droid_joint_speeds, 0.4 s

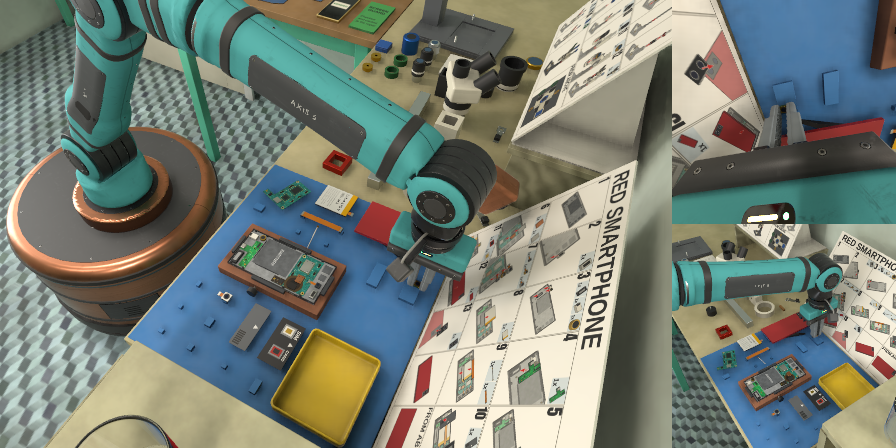R joints 3 30 73 0 77 -97, 943 -46 23, 0 0 -100, -100 -6 0, 11. Camera 1005 -427 639, -30 53 -80, 86 52 2

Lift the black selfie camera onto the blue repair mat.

[0.01, -0.02, -0.01, 0.00, 0.03, -0.01, 0.78]
